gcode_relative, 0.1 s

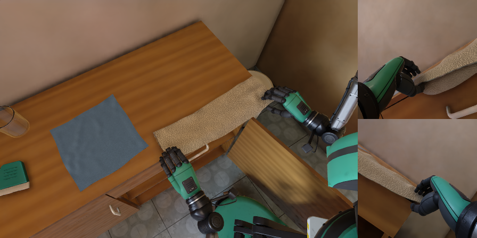R 161 -511 805, 65 -37 -66, 56 -35 75, 34, tips 15 23 124, 21 72 126, 4 72 125, -13 72 122, -28 74 109. L 439 -239 814, 59 -61 -53, -37 37 -85, 34, tips 15 -22 124, 21 -71 126, 4 -71 125, -12 -72 122, -28 -74 110. Camera 372 -41 1518, 11 -42 -90, -97 -24 -1

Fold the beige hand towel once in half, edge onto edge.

T1 G91 G1 X1.9 Y-1.1 Z1.6 A0.0 B0.0 C0.0 S34.2
T2 G91 G1 X1.1 Y-0.6 Z1.3 A0.0 B0.0 C0.0 S34.2
